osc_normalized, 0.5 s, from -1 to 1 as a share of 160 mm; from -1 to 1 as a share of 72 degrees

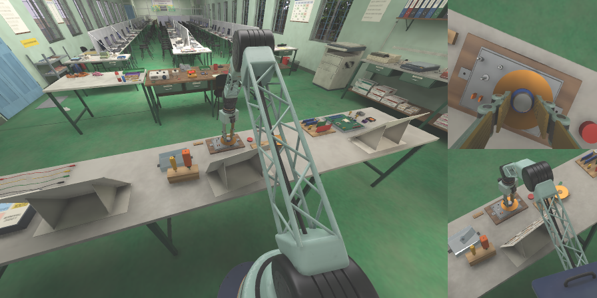R 955 -126 61, 0 0 -100, 26 -97 0, 48. Camera 59 186 810, 70 -21 -68, -29 -96 0

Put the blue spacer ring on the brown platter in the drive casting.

[0.000, -0.001, -0.006, 0.000, 0.000, 0.000, -0.01]
